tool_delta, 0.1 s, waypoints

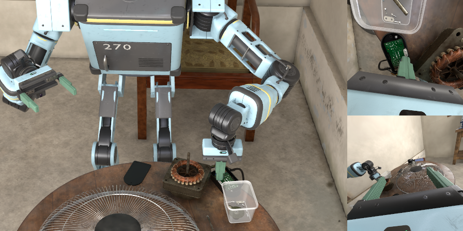R -307 867 1256, 66 7 -75, -75 4 -66, 110. L 165 1102 1214, 0 100 -1, -100 0 -1, 0. Camera 1135, 2 59 81, 100 -3 0

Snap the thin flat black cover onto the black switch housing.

R500500500 L498502502499499503500
